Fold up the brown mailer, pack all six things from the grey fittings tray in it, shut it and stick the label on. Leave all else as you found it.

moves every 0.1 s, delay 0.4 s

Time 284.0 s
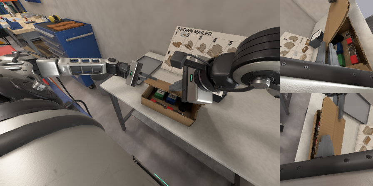C548 R531561314474580555512446584000e606534250 L522572338594521473469582452006e407544321 E536548

R496518496 L502497502499498498500e500505498
R496520496 L501497502500498498500
R497522496 L501497501500498498500
R499522497 L501497501501499497500e499506497
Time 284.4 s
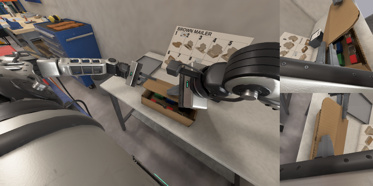C548 R530566313475579555512446583000e607536250 L522573338594521473468582453006e407544321 E536548

R501520499 L501498501501499497500
R502520501 L500499500502499496500
R503520502 L500501499503499496500e498507496
R503519502 L500502499504499496500
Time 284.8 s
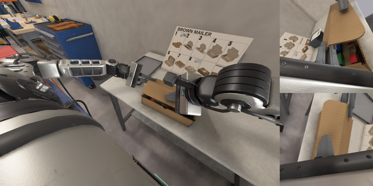C548 R529573312474579555512446583000e607540248 L522574337594521474469583454007e407546320 E536548

R503516503 L500502499504499496500
R503513503 L500502499503499496500e498509494
R503511502 L500501499503499496500
L500500499
